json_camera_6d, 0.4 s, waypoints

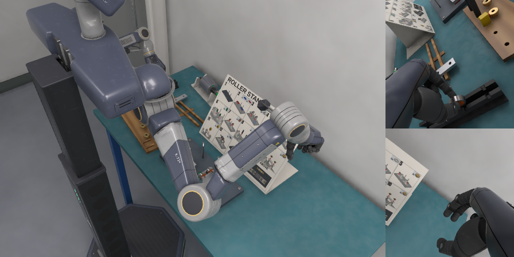R 305 68 1000, 0 70 72, 79 -43 42, 37, tips 15 21 124, 24 73 125, 6 73 125, -10 41 66, -22 39 60. L -187 -229 1704, 2 72 69, -58 -55 60, 0, tips 15 -35 125, 16 -56 126, 7 -43 70, -10 -40 62, -21 -39 57. Base. Camera 1130, 0 -70 -71
{"right": {"position": [0.305, 0.068, 1.000], "rotation": [-0.607, -0.570, 0.554, 0.795, -0.433, 0.425], "gripper": 0.037, "thumb": [0.015, 0.021, 0.124], "index": [0.024, 0.073, 0.125], "middle": [0.006, 0.073, 0.125], "ring": [-0.010, 0.041, 0.066], "little": [-0.022, 0.039, 0.060]}, "left": {"position": [-0.187, -0.229, 1.704], "rotation": [-0.813, 0.416, -0.408, -0.582, -0.552, 0.597], "gripper": 0.000, "thumb": [0.015, -0.035, 0.125], "index": [0.016, -0.056, 0.126], "middle": [0.007, -0.043, 0.070], "ring": [-0.010, -0.040, 0.062], "little": [-0.021, -0.039, 0.057]}, "base": [0.000, 0.000, 0.000]}

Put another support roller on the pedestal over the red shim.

{"right": {"position": [0.305, 0.069, 1.000], "rotation": [-0.607, -0.570, 0.554, 0.795, -0.433, 0.425], "gripper": 0.038, "thumb": [0.015, 0.021, 0.124], "index": [0.024, 0.073, 0.125], "middle": [0.007, 0.072, 0.125], "ring": [-0.010, 0.041, 0.066], "little": [-0.021, 0.039, 0.059]}, "left": {"position": [-0.187, -0.231, 1.701], "rotation": [-0.808, 0.419, -0.415, -0.589, -0.546, 0.596], "gripper": 0.000, "thumb": [0.015, -0.040, 0.123], "index": [0.017, -0.050, 0.124], "middle": [0.007, -0.043, 0.070], "ring": [-0.010, -0.041, 0.062], "little": [-0.021, -0.039, 0.057]}, "base": [0.000, 0.000, 0.000]}
